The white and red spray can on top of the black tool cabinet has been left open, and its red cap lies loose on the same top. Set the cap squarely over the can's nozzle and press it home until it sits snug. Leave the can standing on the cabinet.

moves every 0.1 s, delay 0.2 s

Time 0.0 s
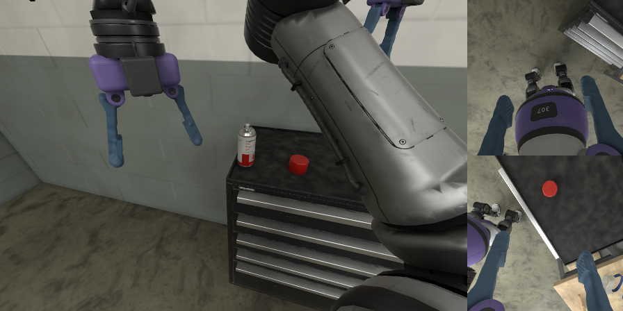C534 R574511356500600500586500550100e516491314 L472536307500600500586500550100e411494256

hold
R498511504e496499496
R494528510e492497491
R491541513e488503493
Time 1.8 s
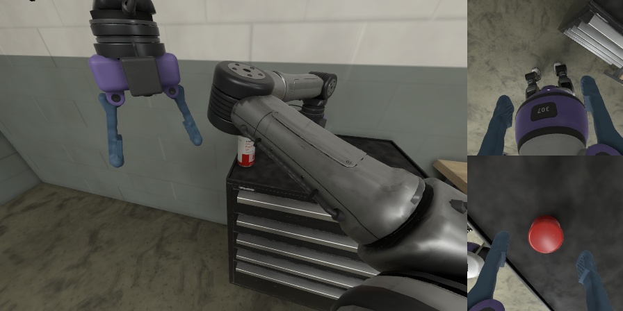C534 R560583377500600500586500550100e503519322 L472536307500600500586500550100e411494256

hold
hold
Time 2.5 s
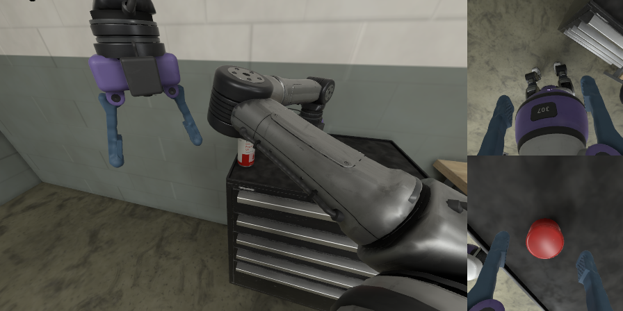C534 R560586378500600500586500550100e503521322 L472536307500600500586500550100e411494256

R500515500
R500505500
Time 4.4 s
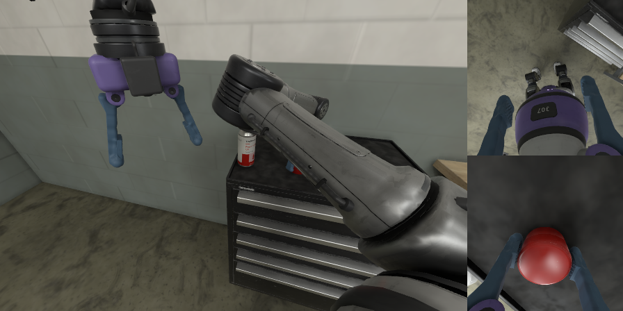C534 R560597378500600500587500550066e506518324 L472536307500600500586500550100e411494256

R500498500e520472498
R499483500e512475493
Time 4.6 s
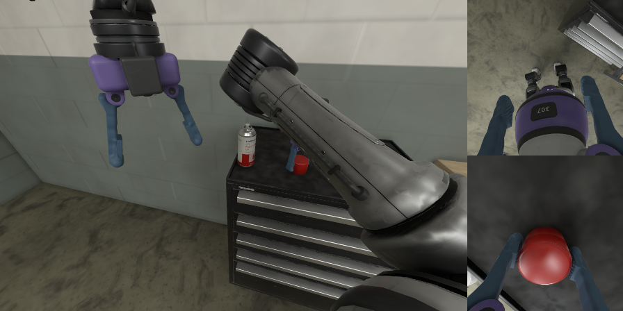C534 R560597378500600500587500550066e510511324 L472536307500600500586500550100e411494256

R497465499e501479487
R494454500e495481483
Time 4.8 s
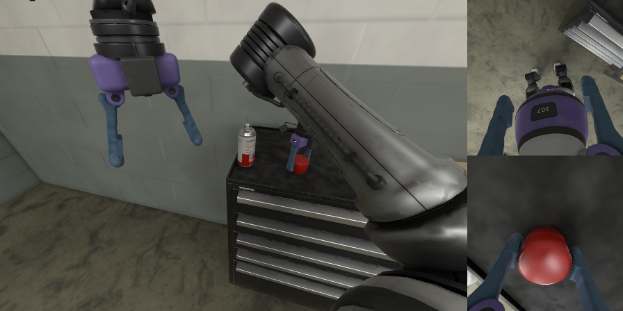C534 R560596378500600500587500550066e514504323 L472536307500600500586500550100e411494256

R490452502e495484483
R484454503e495485483
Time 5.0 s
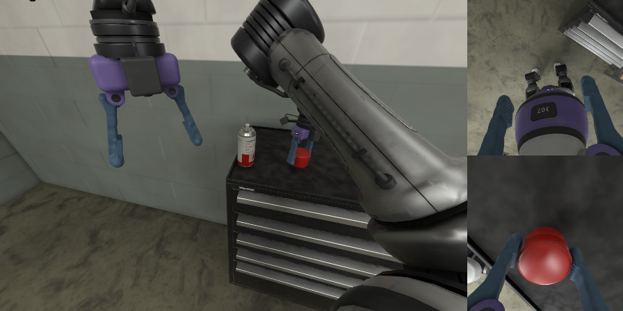C534 R559587378500600500587500550066e515500320 L472536307500600500586500550100e411494256

R478457504e496485483
R472461507e495489485
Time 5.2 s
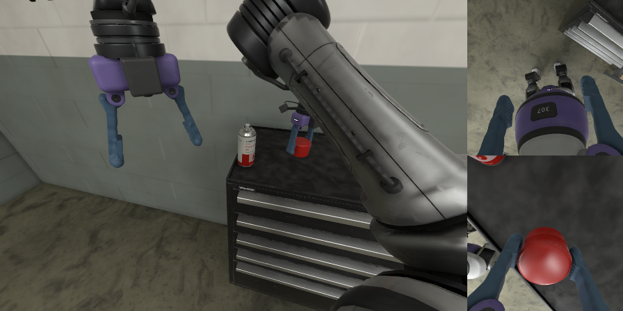C534 R556576378500600501587500550066e514496316 L472536307500600500586500550100e411494256

R465466509
R460474510
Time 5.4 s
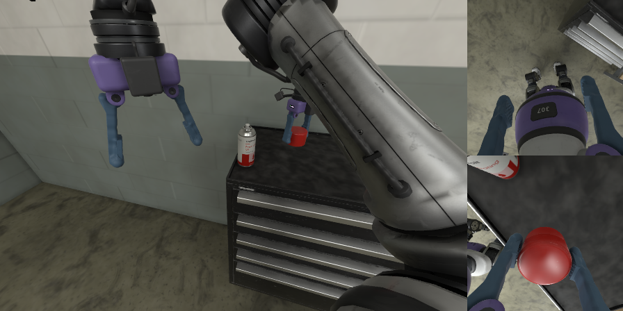C534 R551566379500600500587500550066e512492312 L472536307500600500586500550100e411494256

R456480511
R453487511
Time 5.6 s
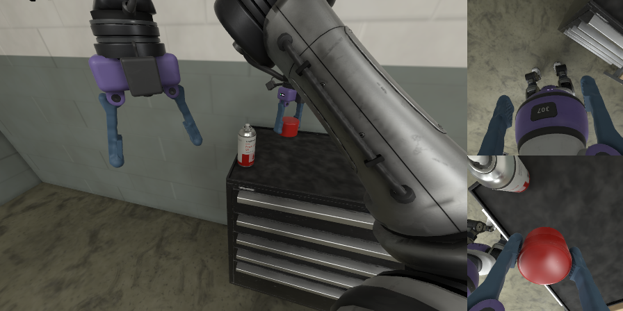C534 R543559381500600500587500550066e510491310 L472536307500600500586500550100e411494256

R452493511
R455498510e492508500
